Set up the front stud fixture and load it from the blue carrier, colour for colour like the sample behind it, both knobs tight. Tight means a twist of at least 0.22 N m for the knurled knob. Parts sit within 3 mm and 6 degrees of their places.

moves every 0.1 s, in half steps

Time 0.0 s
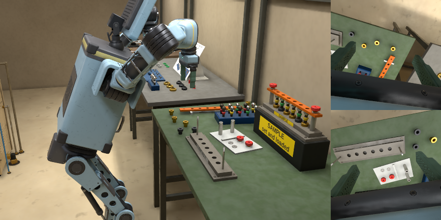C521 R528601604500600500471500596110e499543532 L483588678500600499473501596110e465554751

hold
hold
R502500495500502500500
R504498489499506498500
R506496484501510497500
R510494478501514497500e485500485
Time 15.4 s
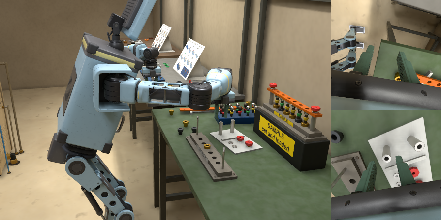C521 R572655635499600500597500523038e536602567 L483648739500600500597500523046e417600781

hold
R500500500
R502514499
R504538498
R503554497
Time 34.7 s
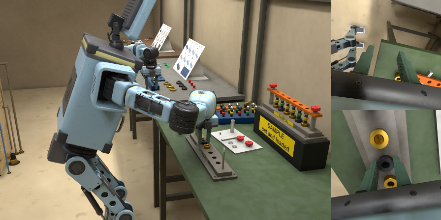C521 R547671598500600501597500523028e519609526 L482648739500600500597500523046e417600781

R500500500500500500515
hold
hold
hold
R500484500
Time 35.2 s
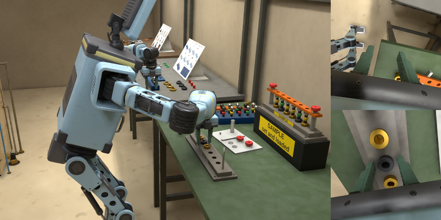C521 R547671598500600501597500523043e519609526 L483648739500600500597500523046e417600781

R500454500
R477444512
R437464532500500500503e509486511
R416486552e520494526
R415496566498500501500
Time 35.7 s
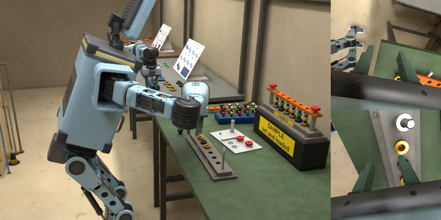C521 R534662606500600501597499523046e521606528 L482648739500600500597500523046e417600781

R425500579
R441500589
R456506598
R476516604
R490524596e526514600
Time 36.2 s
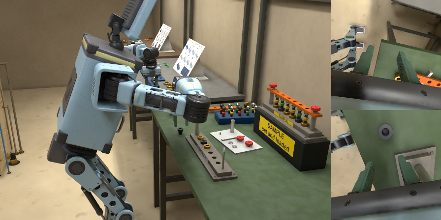C521 R522664632500600500597500523046e533610553 L482648739500600500597500523046e417600781

R498526580
R501520552
R501510522
hold
hold
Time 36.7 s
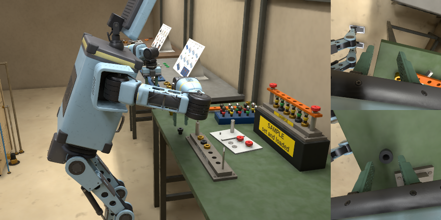C521 R522667641500600500597500523046e535612565 L483648739500600500597500523046e417600781

hold
R501516502
R502530504
R501534502
R501528502
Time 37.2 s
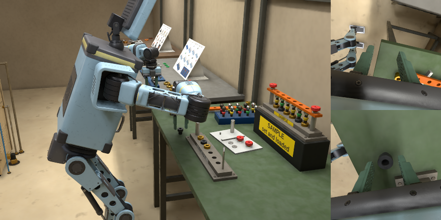C521 R522673642500600500597500523046e534615565 L483648739500600500597500523046e417600781

R500518500
hold
hold
R500500500500500500460
R500500500500500500460
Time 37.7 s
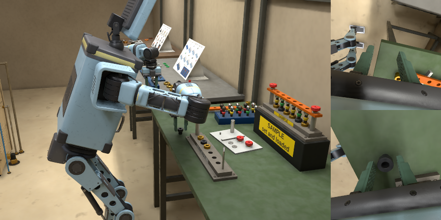C521 R523675642500600500597500523034e534616565 L483648739500600500597500523046e417600781

R500500500500500500460
hold
hold
hold
R499474494
R501448482
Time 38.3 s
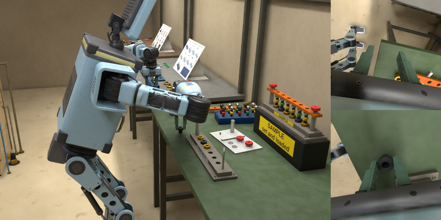C521 R522673641500600500597500523029e534615565 L483648739500600500597500523046e417600781

R505442452
R507452421
R512464403
R516476401
R522484401
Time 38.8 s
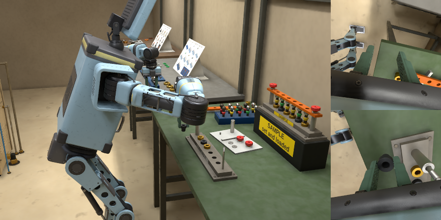C521 R526660618500600501597500523029e529609544 L483648739500600500597500523046e417600781

R527488401e451480403
R534490402e445476404
R537490405
R543490405
R548490409
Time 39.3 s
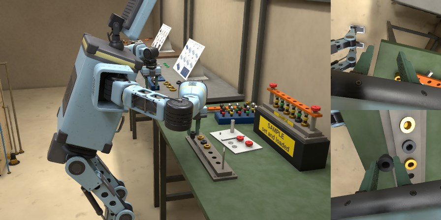C521 R535658592500600501597500523029e514604519 L482648739500600500597500523046e417600781

R551492412500500500500
R556496414
R562506418
R563512424
R557514436
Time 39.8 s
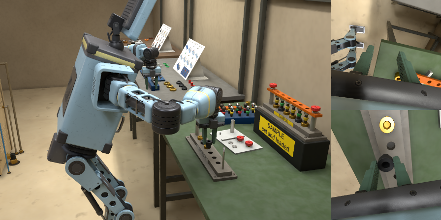C521 R549658571499600501597501523029e503602510 L482648739500600500597500523046e417600781

R544512450
R524508474
R508502492
hold
hold
hold
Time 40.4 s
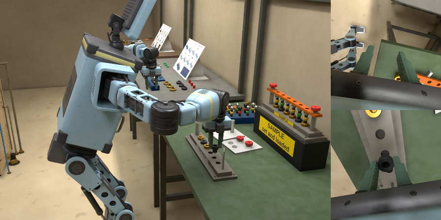C521 R555660564500600500597500523029e502602509 L482648739500600500597500523046e417600781

R498514501
R497526499
R497528499
R499522498
R500518500
